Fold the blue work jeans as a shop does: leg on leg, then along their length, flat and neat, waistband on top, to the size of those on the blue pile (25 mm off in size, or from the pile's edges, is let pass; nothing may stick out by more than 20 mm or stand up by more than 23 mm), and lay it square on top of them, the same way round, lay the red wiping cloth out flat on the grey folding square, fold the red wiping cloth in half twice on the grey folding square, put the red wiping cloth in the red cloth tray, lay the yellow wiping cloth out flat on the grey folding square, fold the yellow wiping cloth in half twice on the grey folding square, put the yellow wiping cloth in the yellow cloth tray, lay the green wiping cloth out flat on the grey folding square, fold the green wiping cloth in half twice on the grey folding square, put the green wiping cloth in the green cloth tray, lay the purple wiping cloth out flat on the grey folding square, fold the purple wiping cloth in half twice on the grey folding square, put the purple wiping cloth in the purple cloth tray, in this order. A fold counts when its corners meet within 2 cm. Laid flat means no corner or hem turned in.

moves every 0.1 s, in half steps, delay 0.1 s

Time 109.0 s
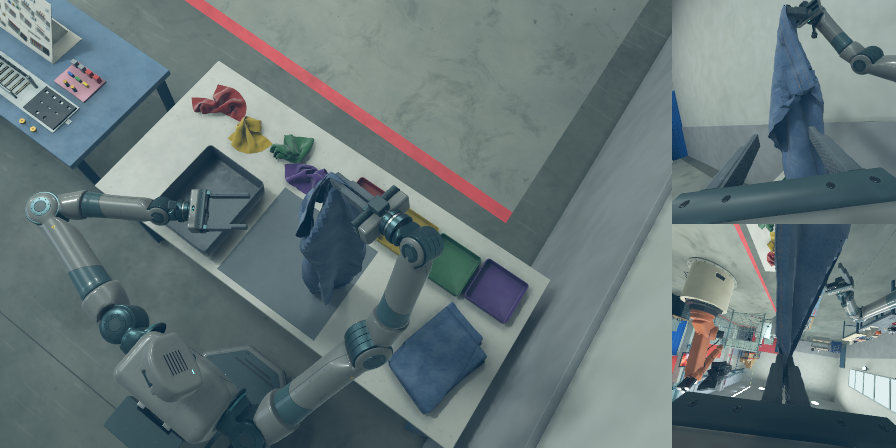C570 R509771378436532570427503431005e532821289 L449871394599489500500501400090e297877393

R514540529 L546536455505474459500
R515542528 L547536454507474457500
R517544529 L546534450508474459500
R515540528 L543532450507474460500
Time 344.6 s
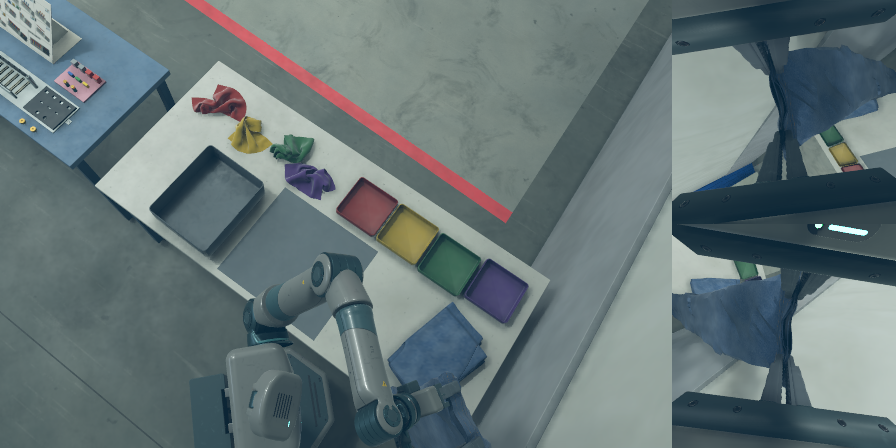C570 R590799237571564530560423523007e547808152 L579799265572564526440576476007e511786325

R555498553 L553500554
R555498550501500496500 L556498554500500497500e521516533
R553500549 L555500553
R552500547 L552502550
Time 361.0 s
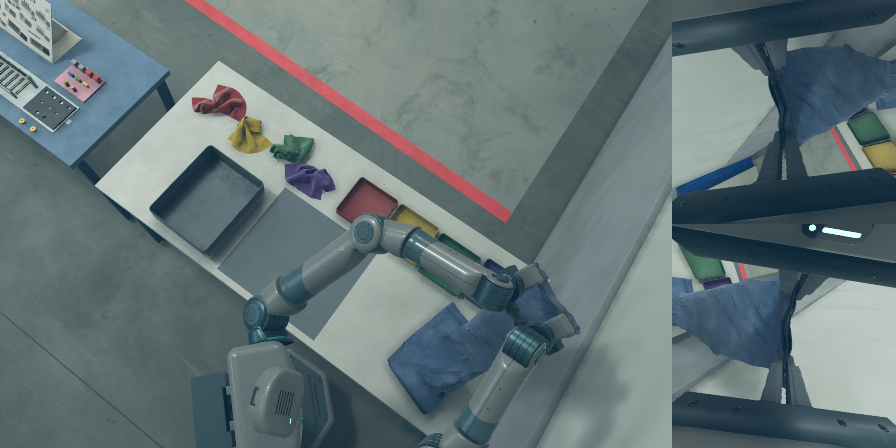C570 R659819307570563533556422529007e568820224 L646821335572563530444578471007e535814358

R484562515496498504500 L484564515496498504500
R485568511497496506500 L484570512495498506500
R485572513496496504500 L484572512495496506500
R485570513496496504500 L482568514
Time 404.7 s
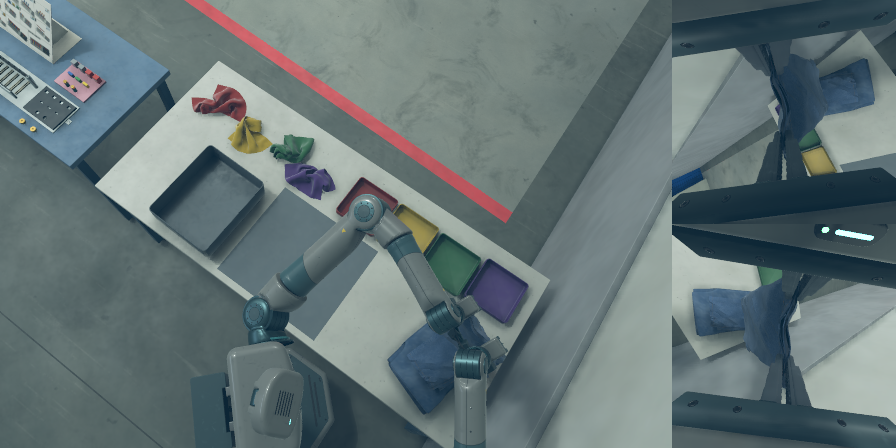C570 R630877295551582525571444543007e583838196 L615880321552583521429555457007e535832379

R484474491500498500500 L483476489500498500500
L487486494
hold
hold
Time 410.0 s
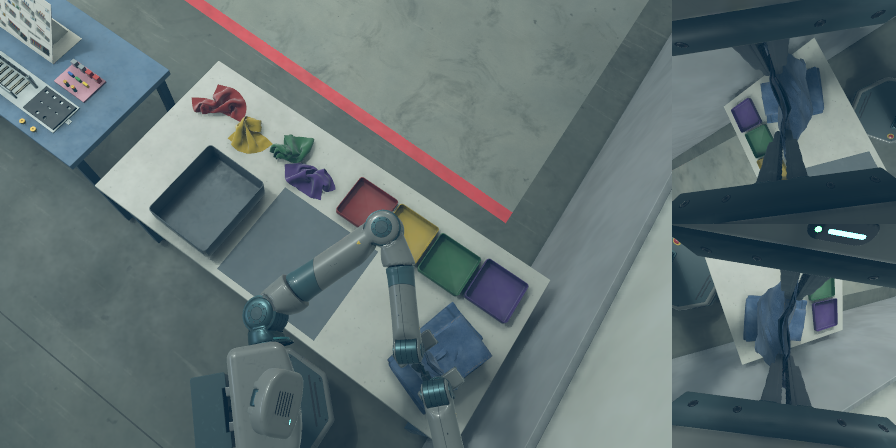C570 R603915275534592518576462552007e586854178 L587918300535592515424537447007e547843372

R452556464493498510500 L450558463493498510500
R455552467493496510500 L452552467493498510500
R463540475495496509500 L459542474495498509500
R475526483 L472526483
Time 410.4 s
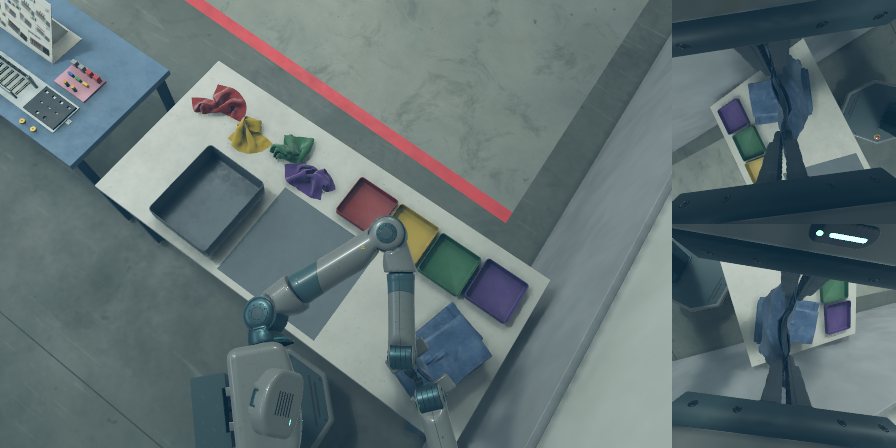C570 R597924270529594516577467554007e586857175 L580927295530595513423532445007e550847369

L484512491497498503500
hold
hold
hold
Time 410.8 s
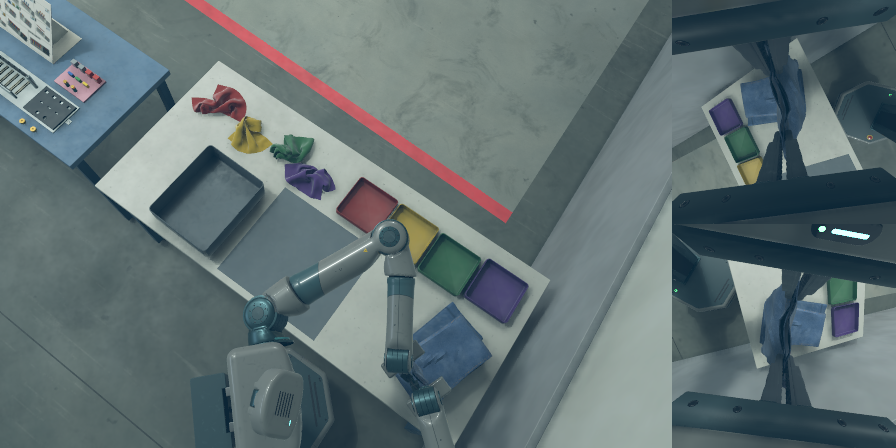C570 R594928268526595515577470556007e586859174 L577930293528595511422529444007e552849368

hold
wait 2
R496496502
hold
hold
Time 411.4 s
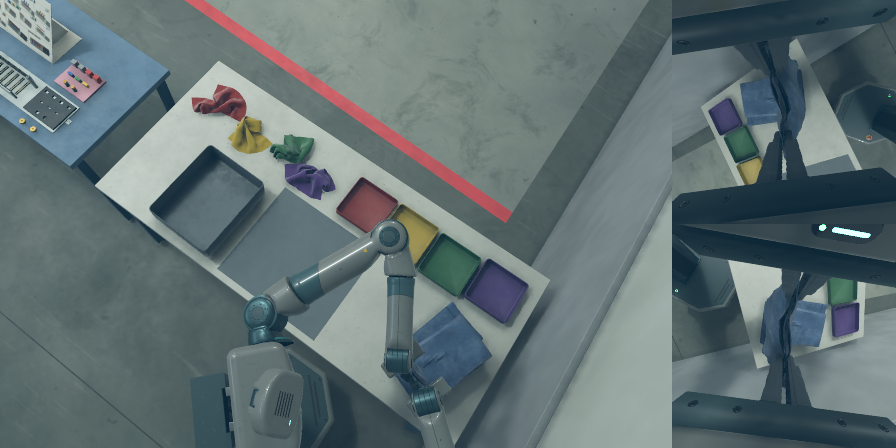C570 R594928268526595515577470556007e586859174 L577930292528595511422529444007e552849368

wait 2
L496498499
R496506499e500508506 L496508499e499512501
R497522500e500524506 L496524499e499528501
R496544499e502544504 L497544500e500548503
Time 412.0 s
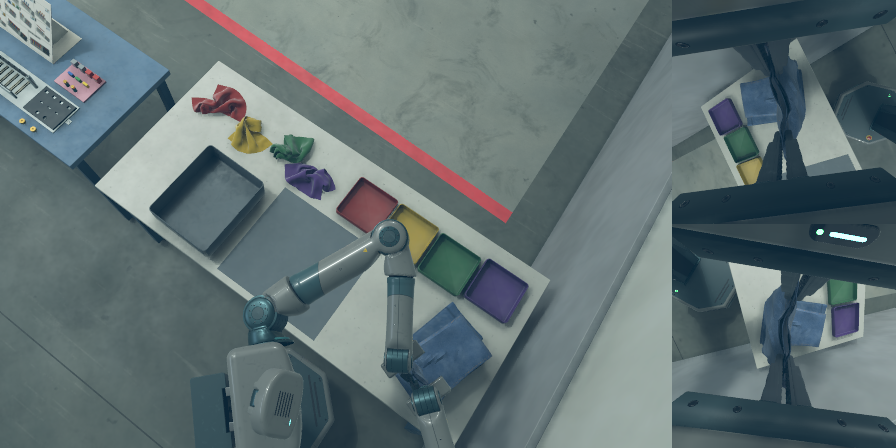C570 R594928268526595515577470556007e586859174 L577930292528595511422529444007e552849368

R497560500e503560506 L497560500e503562503
R497562500e504564504 L497562500e503564503
R497558500e502560504 L497558500e501560501
R497554500e502558504 L497554500e501558501
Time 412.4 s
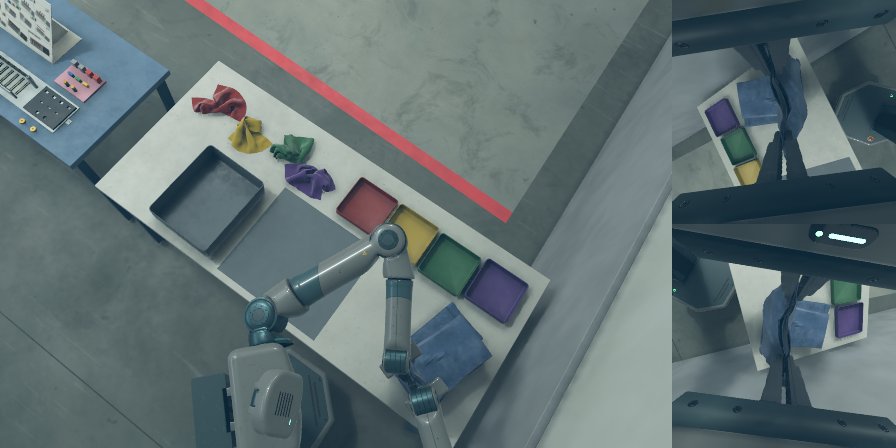C570 R594936268526595515577470556007e586867174 L577939293528595511422529444007e552857368

R496548499e500554503 L496548499e499554501
R496534499e500544503 L496534499e496544502
hold
L497504500
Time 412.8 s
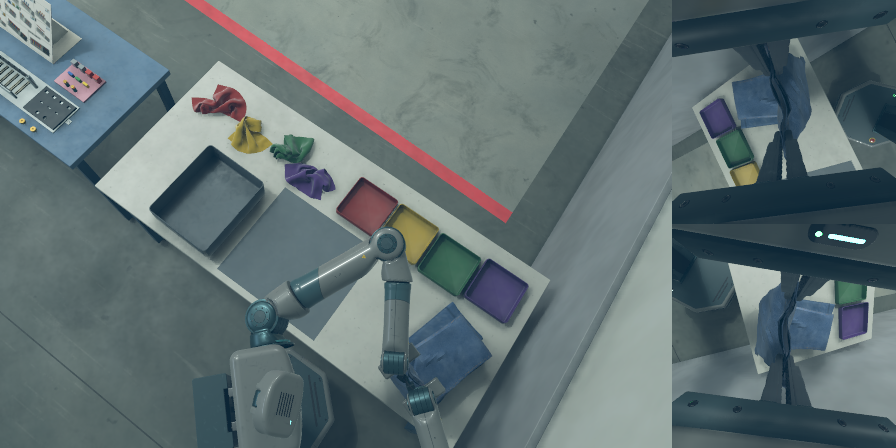C570 R594944268526595515577470556007e586875174 L577947292528595511422529444007e552865367

R497498500499500501500
hold
hold
hold
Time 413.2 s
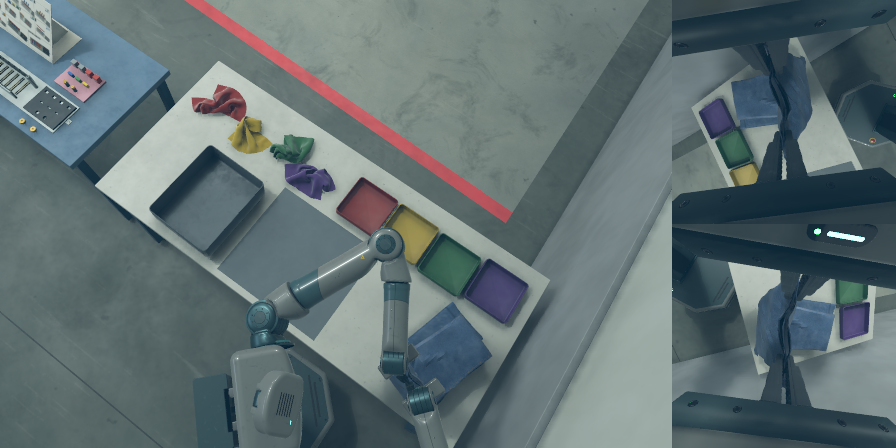C570 R594945268526595515577470556007e586876174 L577948292528595511422529444007e552866368

hold
hold
hold
hold
hold
hold
hold
L497498500
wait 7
R503500506499500501500 L503500506499500501500
R512504511497500503500 L510504512497500503500
R525510523496498507500 L524508524496498507500
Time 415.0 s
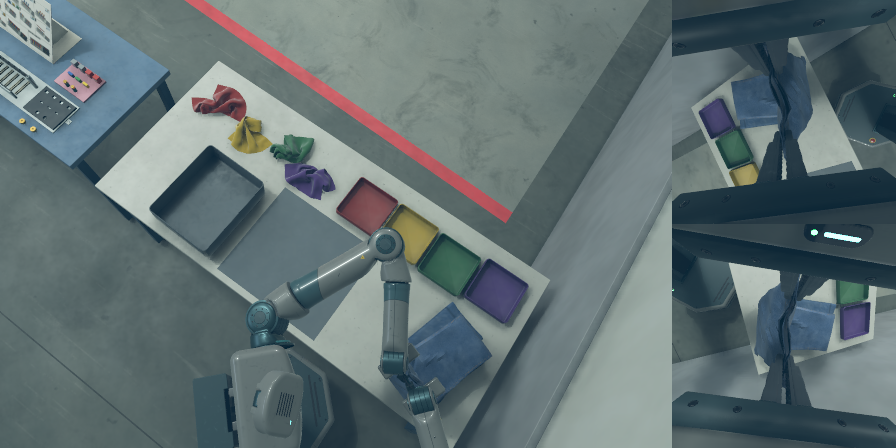C570 R594945268526596514578471556007e586876175 L577948293527596511422529444007e552866368

R538516532493498510500 L537512534495498509500
R549520542494496513500 L547516543495496512500
R553522546494496513500 L552520547493496510500
R553524546493496510500 L550522546495498509500
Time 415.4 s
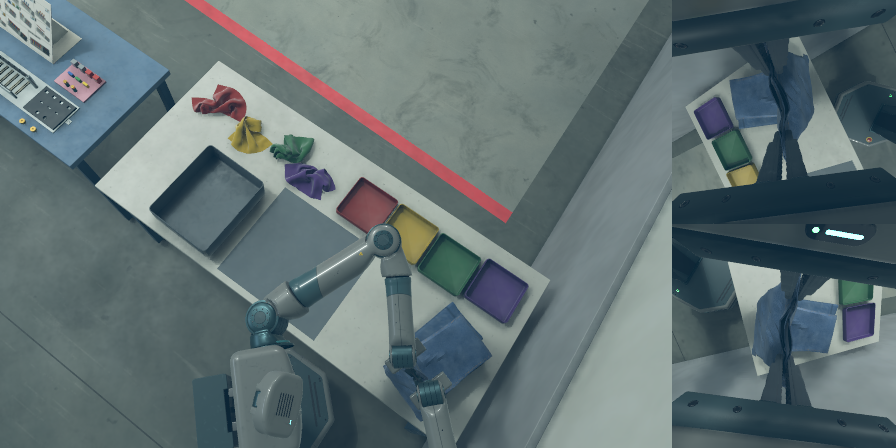C570 R600947272521597512578476557007e588878180 L582950297523597509422524443007e550870373

R549524542495498509500 L547522543495498509500
R543526539496498507500 L543524539496498507500
R540528536497498506500 L539526538496498507500
R538530535497498506500 L537528534497498506500
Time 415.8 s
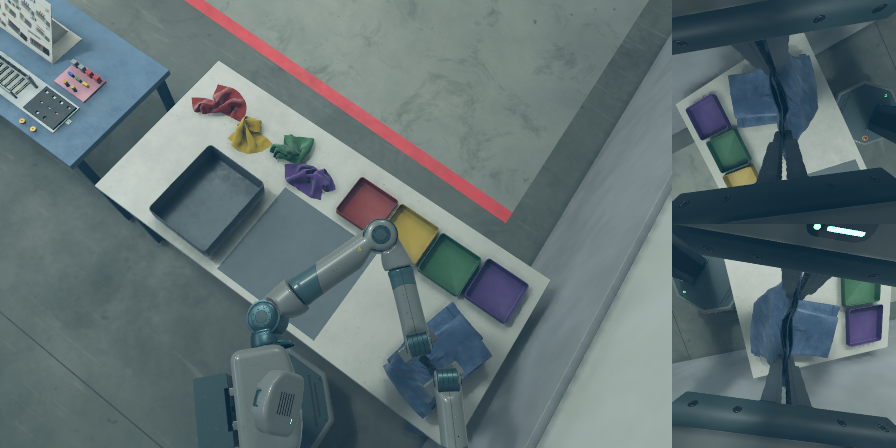C570 R608952279515598509579483559007e590882188 L590954304517598507421518441007e548875378

R538532535497498506500 L535530532497498506500
R538536532497498506500 L535532530497498506500
R537536534 L537534531
R537538534497498503500 L537536531497498503500
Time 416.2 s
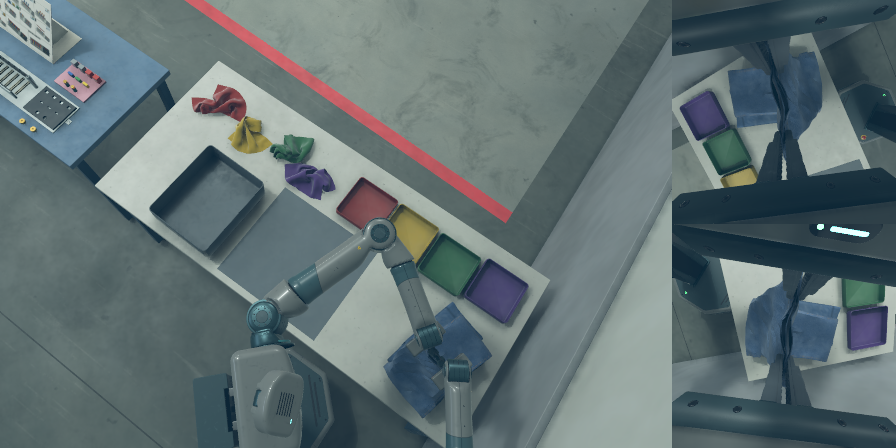C570 R615957285511599508579487560007e591886196 L596959309514599505421514440007e548880380

R535538532497498503500 L537538531497498503500e503526503
R535538532 L535538532497498503500
R535540532500498503500 L534538531499498504500
R538542535500498503500e497532557 L538540532
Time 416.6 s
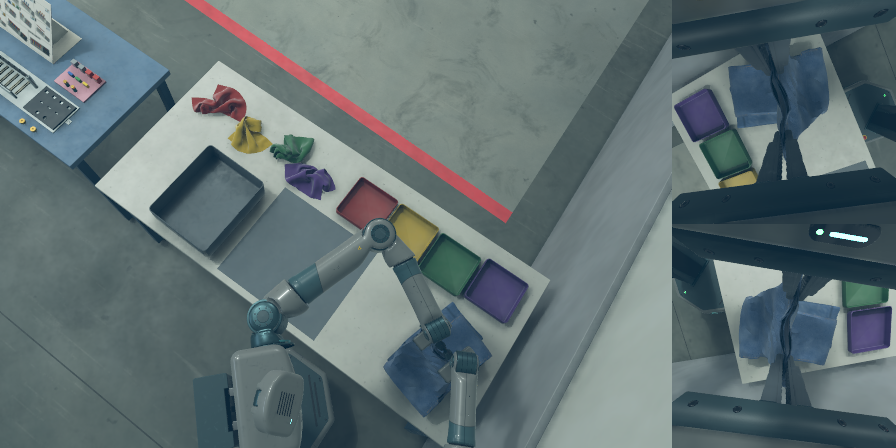C570 R621963290509599506578489561007e591891204 L602965314511599504422511439007e548884381

R543546536 L541542532
R544550538500498503500 L544546535501498501500
R546552539 L544548538
R546550539 L544550538500498500500
